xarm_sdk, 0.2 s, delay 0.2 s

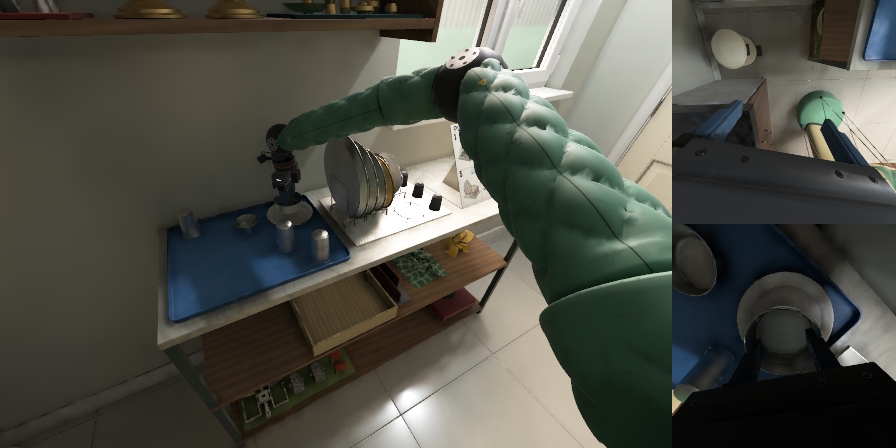R 927 -19 72, 0 0 -100, 91 -42 0, 58. L 443 529 310, 0 0 -100, 0 -100 0, 110. Base. Camera 146 -12 571, 77 -17 -62, -21 -98 1
right.set_servo_cartesian([927.5, -18.7, 72.2, 179.9, 0.0, 65.3])
right.set_gripper_position(450)
left.set_servo_cartesian([443.2, 529.1, 309.6, -180.0, 0.1, 0.0])
left.set_gripper_position(850)
base.move(0.0, 0.0, 0.0)

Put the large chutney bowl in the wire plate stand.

right.set_servo_cartesian([928.3, -18.7, 78.7, 179.9, -0.1, 65.3])
right.set_gripper_position(472)
left.set_servo_cartesian([443.8, 529.1, 309.3, -179.9, 0.1, 0.0])
